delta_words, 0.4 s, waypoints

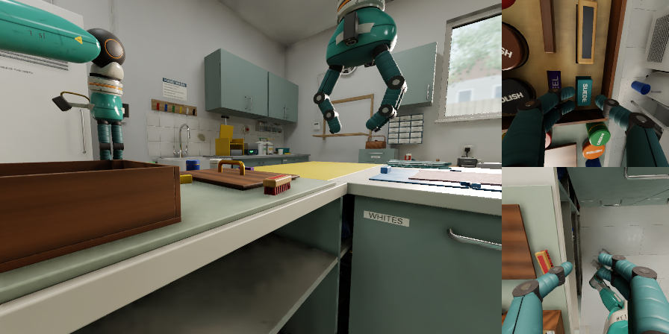R 158 -44 298, 0 100 0, 74 0 -67, 37, tips 0 -28 146, 12 26 146, -12 26 146. L -333 22 449, -13 98 14, -68 -19 71, 29, tips 0 23 146, 12 -23 147, -12 -23 147. Base. Camera 943, 0 9 100, 100 0 0

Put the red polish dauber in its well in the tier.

R right 0 tipaway 0 close 1t500500500i500499500m500500500 L right 18 up 43 near 29 tipnear 1 cw 5 open 23t500512500i500489500m500489500 B500500500
